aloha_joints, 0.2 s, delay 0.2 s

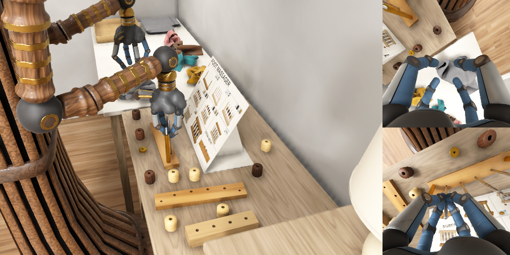R joints 8 -15 -37 110 -9 -98 3, 371 -13 118, 0 0 -100, 92 40 -1, 2, tips 0 -11 179, 11 0 179, 0 11 179, -11 0 179. L joints -10 -27 32 131 15 -108 -3, 307 407 214, 0 0 -100, -98 -21 0, 59, tips 0 39 179, 39 0 179, 0 -39 179, -39 0 179. Torso joints 626. Base. Camera 176 -1028 836, 22 80 -56, 96 -27 -2
[-0.170, -0.464, 0.560, 2.294, 0.253, -1.886, -0.047, 0.30, 0.000, 0.039, 0.179, 0.039, 0.000, 0.179, 0.000, -0.039, 0.179, -0.039, 0.000, 0.179, 0.137, -0.253, -0.641, 1.920, -0.153, -1.719, 0.054, 0.01, 0.000, -0.011, 0.179, 0.011, 0.000, 0.179, 0.000, 0.011, 0.179, -0.011, 0.000, 0.179, 0.626, 0.000, 0.000, 0.000]

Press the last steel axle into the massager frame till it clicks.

[-0.170, -0.464, 0.560, 2.293, 0.253, -1.885, -0.047, 0.30, 0.000, 0.039, 0.180, 0.039, 0.000, 0.179, 0.000, -0.039, 0.178, -0.039, 0.000, 0.178, 0.163, -0.260, -0.653, 1.890, -0.159, -1.684, 0.043, 0.00, 0.000, 0.001, 0.172, -0.008, -0.002, 0.167, 0.000, -0.006, 0.168, 0.008, 0.000, 0.168, 0.627, 0.000, 0.000, 0.000]
